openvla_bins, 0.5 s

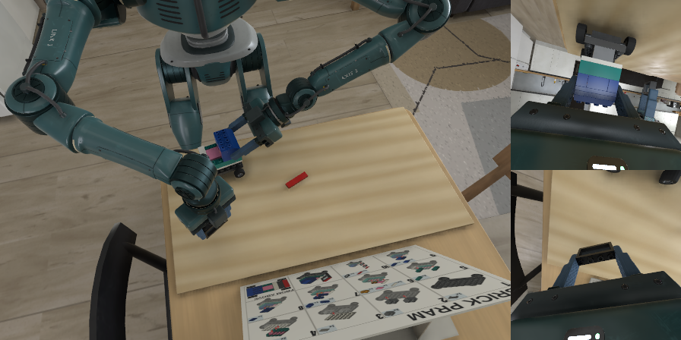R -92 117 701, 4 51 86, 72 -61 33, 63. L -60 -65 792, -80 53 27, 36 80 -49, 63. Base. Camera 752, -4 -50 -86

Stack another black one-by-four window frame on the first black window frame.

105 64 136 121 74 33 119 128 128 128 128 128 128 136 128 128 128
